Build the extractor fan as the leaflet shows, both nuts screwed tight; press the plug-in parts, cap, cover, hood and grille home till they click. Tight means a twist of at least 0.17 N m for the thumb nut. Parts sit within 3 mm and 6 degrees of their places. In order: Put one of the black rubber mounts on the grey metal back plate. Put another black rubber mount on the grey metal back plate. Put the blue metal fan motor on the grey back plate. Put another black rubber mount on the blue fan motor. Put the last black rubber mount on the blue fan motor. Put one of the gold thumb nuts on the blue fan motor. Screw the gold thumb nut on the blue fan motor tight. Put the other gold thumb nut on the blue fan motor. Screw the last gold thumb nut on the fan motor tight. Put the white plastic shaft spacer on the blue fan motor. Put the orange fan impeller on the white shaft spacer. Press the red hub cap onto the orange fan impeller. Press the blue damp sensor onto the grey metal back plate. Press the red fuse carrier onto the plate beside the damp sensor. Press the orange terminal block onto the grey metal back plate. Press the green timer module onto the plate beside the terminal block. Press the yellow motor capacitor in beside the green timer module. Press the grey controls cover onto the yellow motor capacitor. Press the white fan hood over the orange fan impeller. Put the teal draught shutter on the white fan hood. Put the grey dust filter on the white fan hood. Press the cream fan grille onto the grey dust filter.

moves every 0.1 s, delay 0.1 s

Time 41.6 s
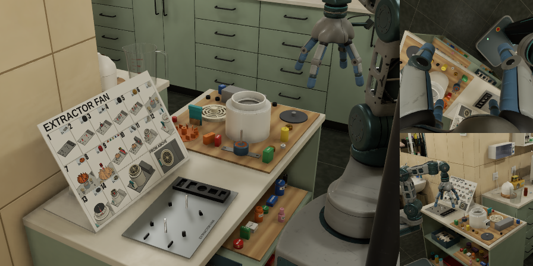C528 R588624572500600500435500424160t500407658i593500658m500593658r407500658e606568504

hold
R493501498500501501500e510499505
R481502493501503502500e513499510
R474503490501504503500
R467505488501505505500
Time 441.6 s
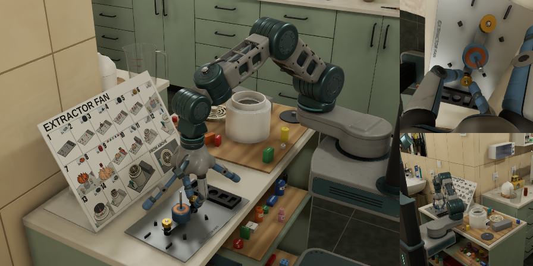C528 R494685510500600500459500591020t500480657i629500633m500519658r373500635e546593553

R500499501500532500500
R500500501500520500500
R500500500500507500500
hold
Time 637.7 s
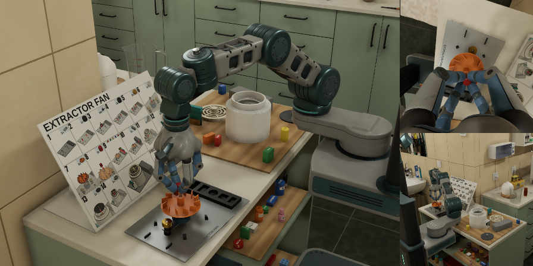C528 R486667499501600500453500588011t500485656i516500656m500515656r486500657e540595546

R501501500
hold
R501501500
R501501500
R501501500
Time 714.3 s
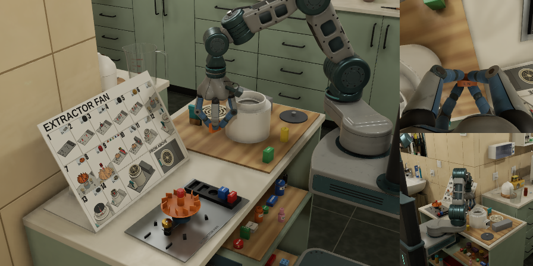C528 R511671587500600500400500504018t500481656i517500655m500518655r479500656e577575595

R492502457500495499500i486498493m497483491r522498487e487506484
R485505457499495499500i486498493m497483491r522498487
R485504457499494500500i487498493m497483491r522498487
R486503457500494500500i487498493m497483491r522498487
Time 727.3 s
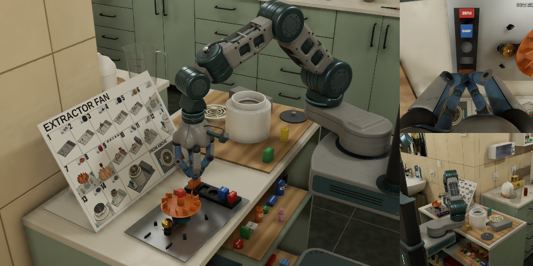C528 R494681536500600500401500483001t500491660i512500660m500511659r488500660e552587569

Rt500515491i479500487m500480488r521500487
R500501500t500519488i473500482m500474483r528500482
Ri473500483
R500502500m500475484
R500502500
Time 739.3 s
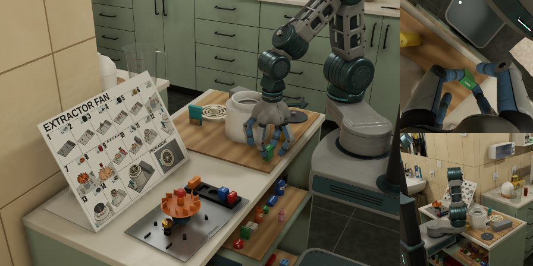C528 R550683572500600500439500420030t500479657i541500658m500527661r438500657e598569594

R495482496
R493480494
R491482493
R483489487499499500500
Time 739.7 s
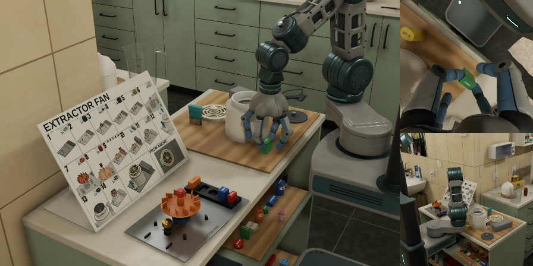C528 R548675570500600500439500420030t500479657i541500658m500527661r438500657e601568595

R473495480498499501500e480505489
R468498476
R469497476498499502500
R468497475
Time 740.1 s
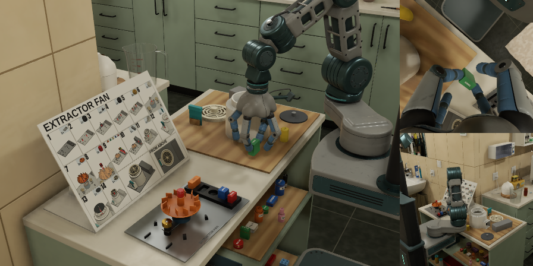C528 R536673561499600498440498420030t500479657i541500658m500527661r438500657e593570591

R468497475498499502500
R469498475498499502500
R469498476498499502500
R468497476498499502500
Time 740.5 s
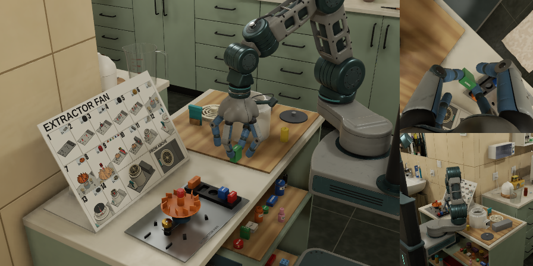C528 R523672551497600496442495419030t500479657i541500658m500527661r438500657e581572586

R468498476498499502500
R472501477
R475504478499500501500
R476505478
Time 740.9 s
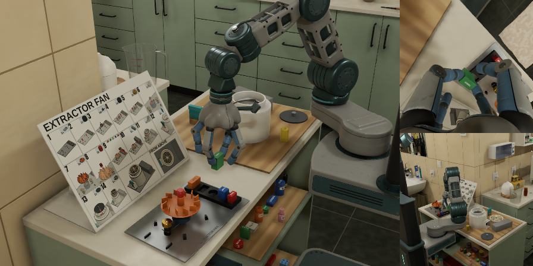C528 R510671540496600494443492418030t500479657i541500658m500527661r438500657e570576579

R476505478
R476505478
R478505480
R486503487
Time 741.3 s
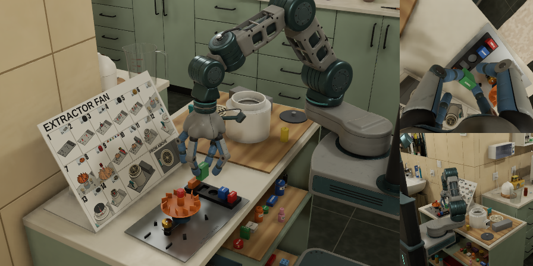C528 R499674531496600493443492419030t500479657i541500658m500527661r438500657e559580572

hold
hold
hold
hold
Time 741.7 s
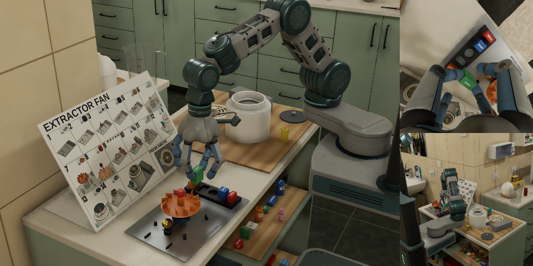C528 R497674529495600493443492419030t500479657i541500658m500527661r438500657e556582569

R502503502
R503506504
R504507505
R504506504
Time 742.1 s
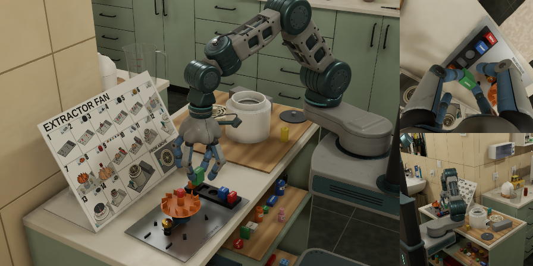C528 R498676530495600493443492419030t500479657i541500658m500527661r438500657e556582570

R504506504
R504506504500500501500e504503503
R504507504
R504507504
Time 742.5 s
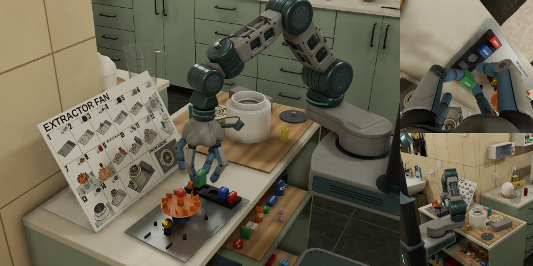C528 R499679531494600493443491419030t500479657i541500658m500527661r438500657e558582571

R504507504
R504507503
R502505502
R501503501
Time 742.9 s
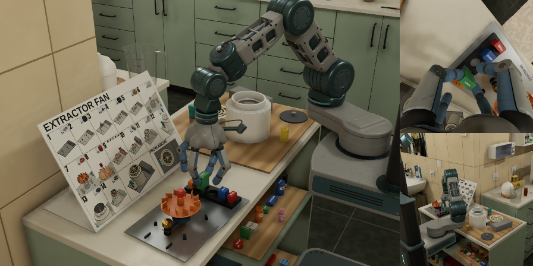C528 R501682533494600493443491419030t500479657i541500658m500527661r438500657e558583571

hold
R500500500
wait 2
R500500500
Rt500499501i494500500
Rt500498501
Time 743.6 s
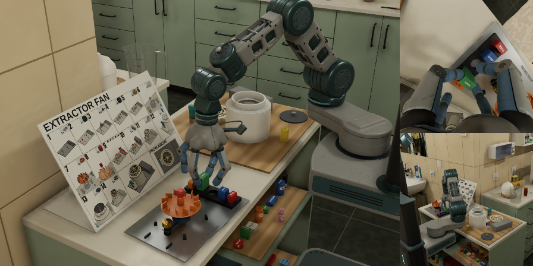C528 R501682533494600493443491419030t500479657i541500658m500527661r438500657e558583571

Rt500498502i494500500
Ri496500500
Rt500504499
Rt500508496
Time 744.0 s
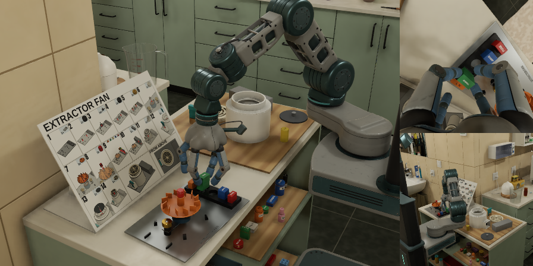C528 R501682533494600493443491419031t500474660i534500658m500524660r438500657e558583571

hold
hold
Rt500502499
hold
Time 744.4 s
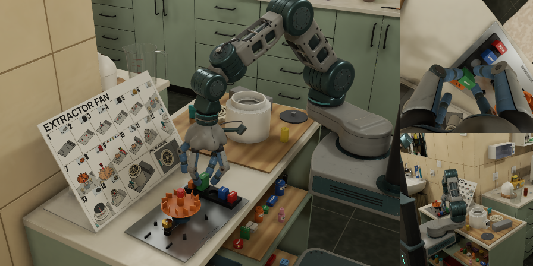C528 R501682533494600493443491419030t500478658i533500658m500526661r438500657e558583571

hold
Rt500504499
R500500500t500505499
R500501499t500506499
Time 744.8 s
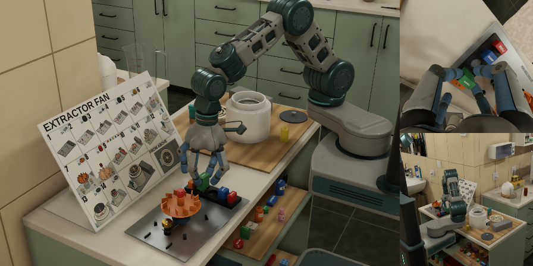C528 R501682533494600493443491419030t500477658i533500658m500526661r438500657e558583571

hold
R500501499
R500501499
hold
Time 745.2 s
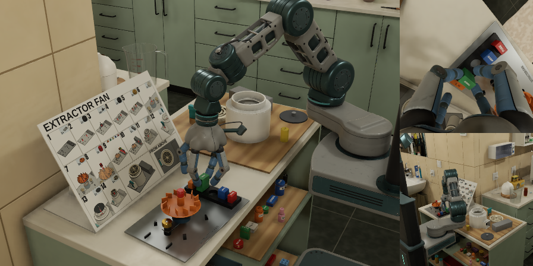C528 R501683533494600493443491419030t500478659i533500658m500527661r438500657e558583571

R499501500
R500501500
R500502500
hold
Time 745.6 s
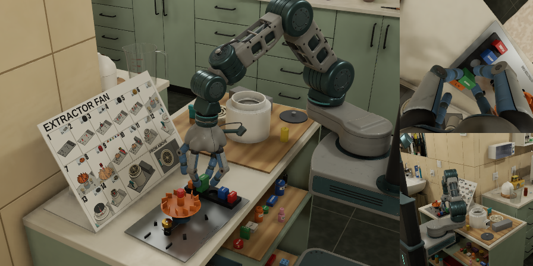C528 R501683532494600493443491419030t500478659i533500658m500527661r438500657e558583571

R500503500
Rt500500498
R500503500t500500497
R500504500
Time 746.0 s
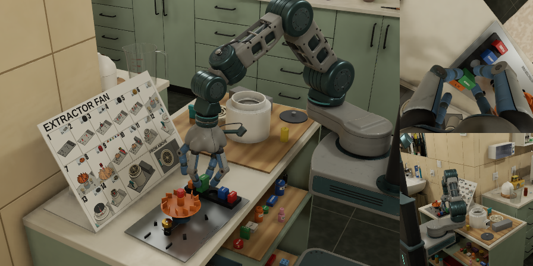C528 R501684532494600493443491419030t500477658i533500658m500526660r438500657e558584571

Rt500504497
R500503500t500507498
R500503500t500508499
hold
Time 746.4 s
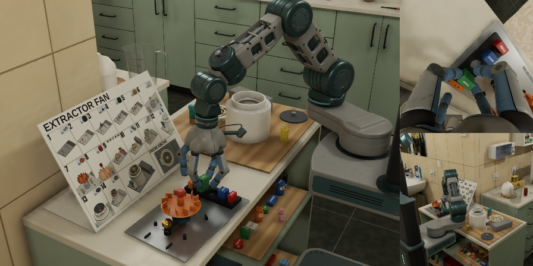C528 R501685532494600493443491419030t500476656i533500658m500525660r438500657e557584571

R500500500t500502500
Rt500503500
Rt500505500
Rt500507499
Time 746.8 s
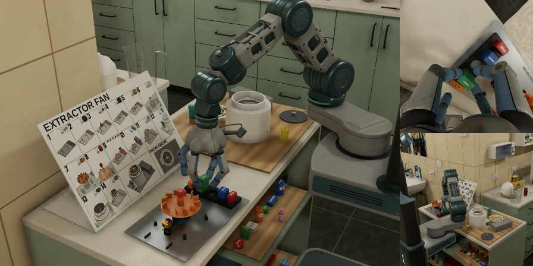C528 R501684533494600493443491419031t500476658i533500658m500525660r438500657e557584571

Rt500510497
Rt500511495
hold
R499500499
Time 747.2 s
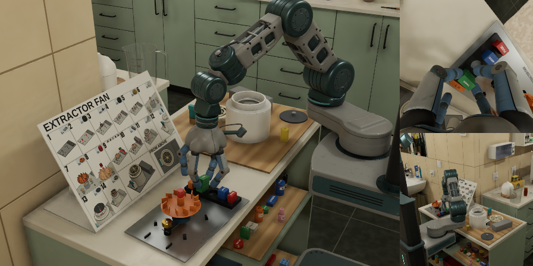C528 R501684533494600493443491419030t500478659i533500658m500526661r438500657e557584571

hold
R500499500
R500498500
R500498500
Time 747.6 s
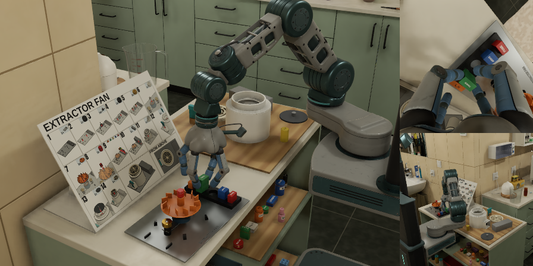C528 R501684533494600493443491419029t500480657i533500658m500529661r438500657e557584571

R500497500
R500497500
R500497500
hold
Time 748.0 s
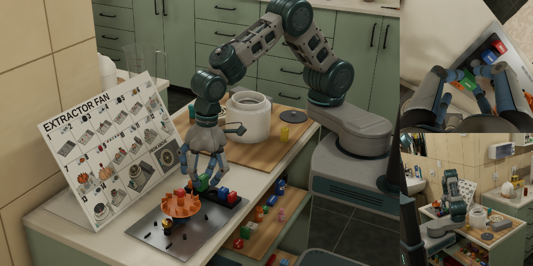C528 R501683533494600493443491419029t500481657i533500658m500529662r438500657e558583571

hold
hold
R500500500503500498500
R501500501506499496500
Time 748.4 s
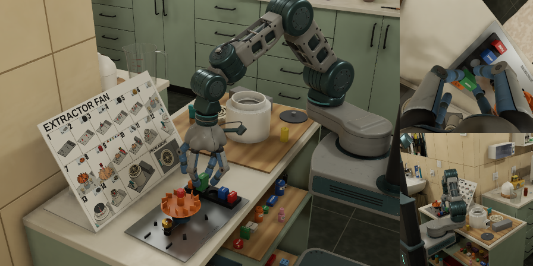C528 R501683533494600494443492419029t500481657i533500658m500529662r438500657e558583571

R500501500
R500501500502500499500
hold
hold
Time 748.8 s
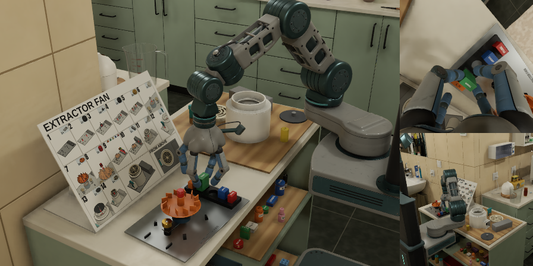C528 R501683533498600499443498418029t500481657i533500658m500529662r438500657e556584568

hold
R500500501
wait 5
R500501500
hold
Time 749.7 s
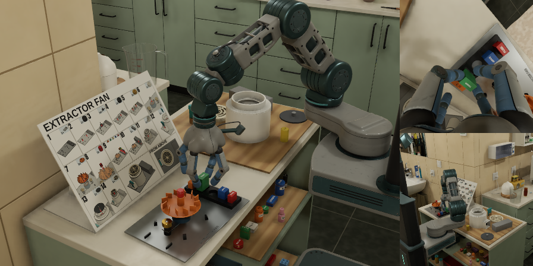C528 R501683533498600499443498418029t500481657i533500658m500529662r438500657e556584568

R500501500
R500501500
hold
R501501500
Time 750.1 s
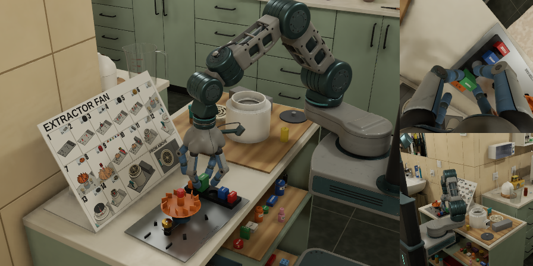C528 R501684533498600499443498418029t500481657i533500658m500529662r438500657e555584568

R501501500
R500501500
R499501500
R499502500
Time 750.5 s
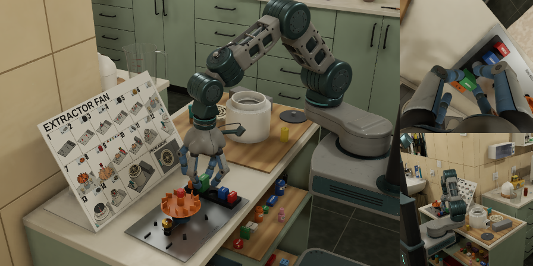C528 R501684533498600499443498418029t500481657i533500658m500529662r438500657e555584568

hold
R500502500
hold
R500500500
hold
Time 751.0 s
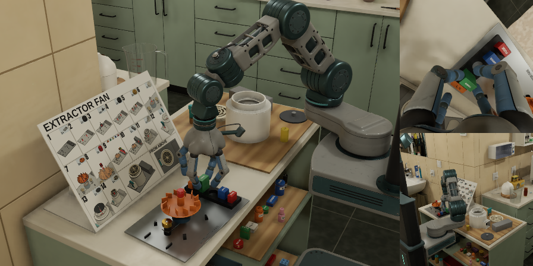C528 R501684533498600499443498418029t500481657i533500658m500529662r438500657e555585568

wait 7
R500501500
R501501499
hold
R500502500
hold
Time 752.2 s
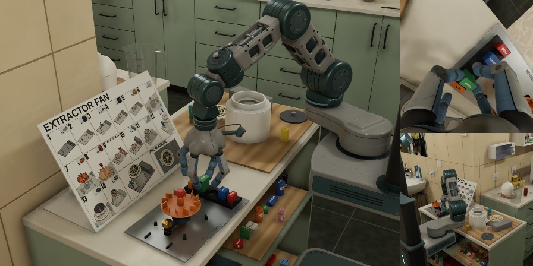C528 R501685533498600499443498418029t500481657i533500658m500529662r438500657e555584568

R500502500
R500502500
R500502500
R500503500
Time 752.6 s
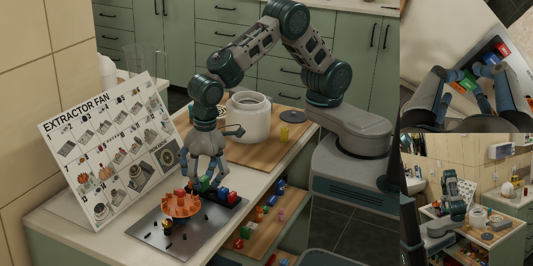C528 R501685533498600499443498418029t500481657i533500658m500529662r438500657e555585568

hold
R500503500
hold
R500503500
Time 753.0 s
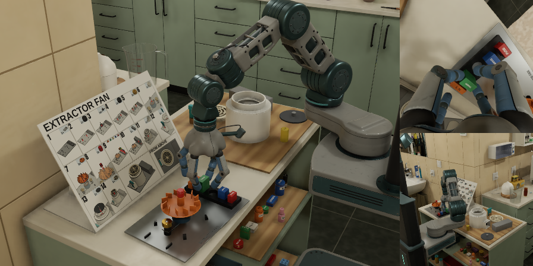C528 R501685533498600499443498418029t500481656i533500658m500529662r438500657e555585568

R500504500
hold
R500500500
hold
hold
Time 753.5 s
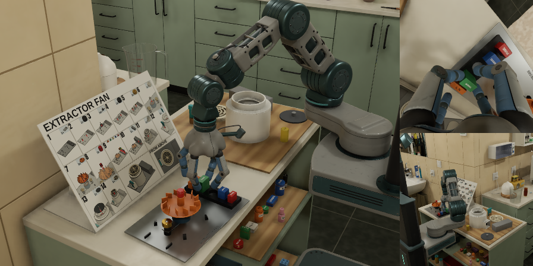C528 R501685533498600499443498418029t500481656i533500658m500530662r438500657e555585568

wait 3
Rt500494500m500500499
Rt500495499m500505500
Rt500495498m500504499
Rt500493499m500505500
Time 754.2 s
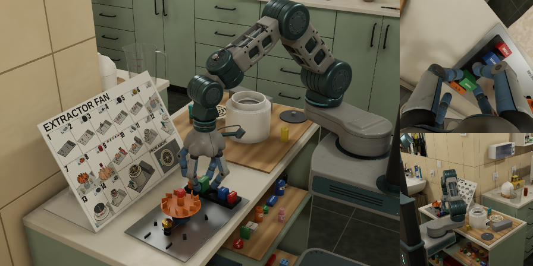C528 R501686533498600499443498418036t500477656i533500658m500532661r438500657e555585568

Rt500493501m500504499
Rt500495502m500504499
Rt500498502m500504499
Rm500504499
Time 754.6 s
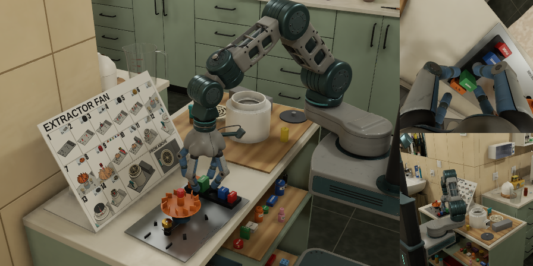C528 R501686533498600499443498418048t500470656i533500658m500537660r438500657e555585568

Rm500504499
hold
Rm500501499
Rm500499499
Rm500499498
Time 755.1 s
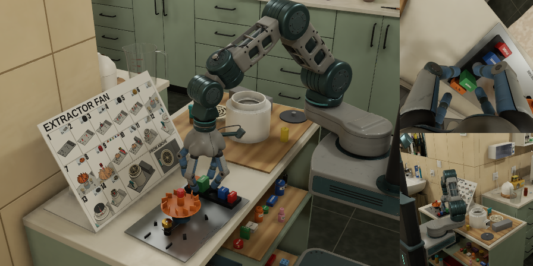C528 R501686533498600499443498418052t500470657i533500658m500540659r438500657e555585568

R500498500m500498499
R500495500m500499499
R500494500
R500494500
R500495500
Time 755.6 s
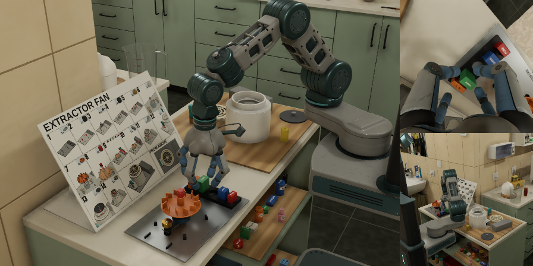C528 R501684533498600499443498418050t500470657i533500658m500539658r438500657e556584568

R500495499
R500493499
R499492499500500499500
R499491498501501498500
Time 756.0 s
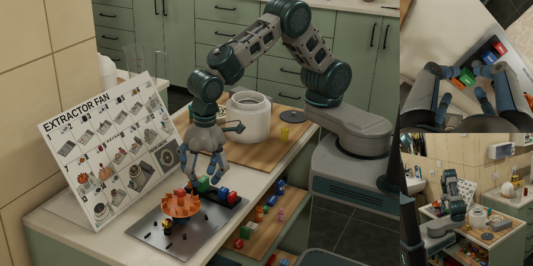C528 R501681533498600499443498418050t500470657i533500658m500539657r438500657e556583568

R499492498
R499495498
R500498500
hold
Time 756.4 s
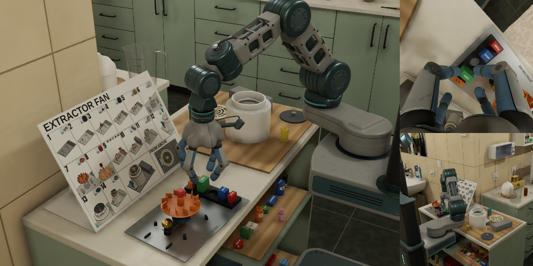C528 R501678532500600500442500418050t500470657i533500658m500539657r438500657e556583568

hold
Rt500505500i495500500m500495500r505500500
hold
Rt500505500i495500500m500495500r505500500
Rt500505500i495500500m500495500r505500500
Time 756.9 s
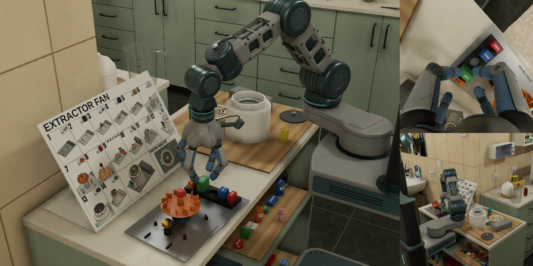C528 R501678532500600500442500418043t500473657i530500658m500536657r441500657e556583568

Rt500505500i495500500m500495500r505500500
Rt500505500i495500500m500495500r505500500
Rt500505500i495500500m500495500r505500500
Rt500505500i495500500m500495500r505500500
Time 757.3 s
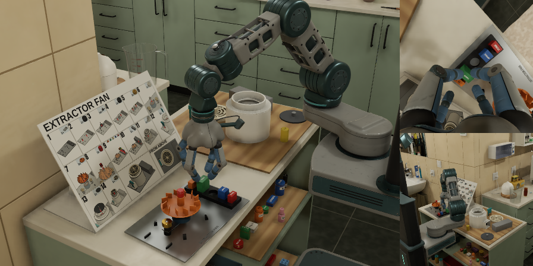C528 R501678532500600500442500418032t500479657i524500658m500530657r446500657e556583568

Rt500505500i495500500m500495500r505500500
Rt500505500i494500500m500495500r505500500
Rt500505500i494500500m500495500r505500500
Rt500505500i494500500m500495500r505500500
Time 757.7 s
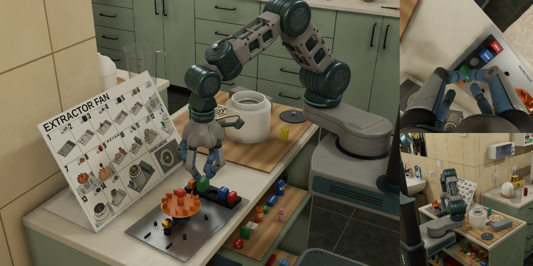C528 R501678532500600500442500418020t500486657i518500658m500524657r452500657e556583568

Rt500505500i494500500m500495500r505500500
Rt500505500i494500500m500495500r505500500
Rt500505500i494500500m500495500r505500500
Ri493500499m500495500r505500500
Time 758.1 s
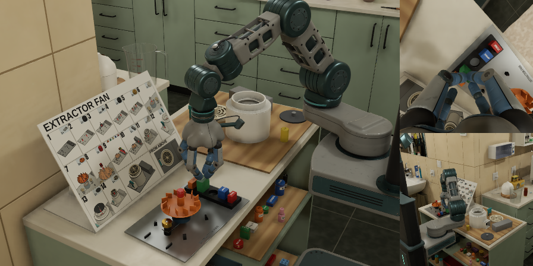C528 R501678532500600500442500418009t500491658i513500659m500518658r458500657e556583568

Ri493500498m500495500r505500500
Rm500495500r505500500
Rt500503498m500495500r505500500
Rm500494499r505500500
